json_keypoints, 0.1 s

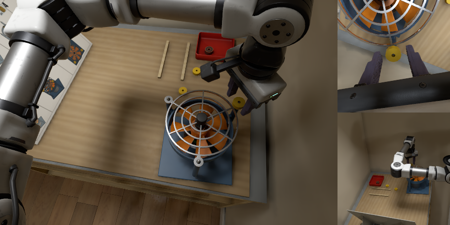R 505 -381 191, 0 0 -100, 89 45 0, 44. Base. Camera 274 -255 605, 44 7 -90, 2 -100 -6
{"arm": {"points": [505.7, -380.8, 311.5, 476.9, -395.5, 191.6, 534.1, -366.4, 191.4]}, "base": [0.0, 0.0, 0.000]}

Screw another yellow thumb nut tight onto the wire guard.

{"arm": {"points": [514.3, -377.8, 334.4, 488.5, -397.3, 214.4, 539.9, -358.8, 214.3]}, "base": [0.1, 0.0, 0.000]}
